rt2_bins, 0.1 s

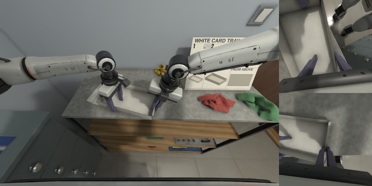R 422 -79 926, 6 17 -98, -29 -94 -18, 10. L 455 125 910, -2 1 -100, -93 37 2, 73. Base. Head 0 49. Camera 147 0 1352, 66 0 -75, 0 -100 0

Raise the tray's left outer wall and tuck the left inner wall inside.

0 128 128 128 128 128 128 246 128 128 128 128 128 128 110 128 128 128 128 128
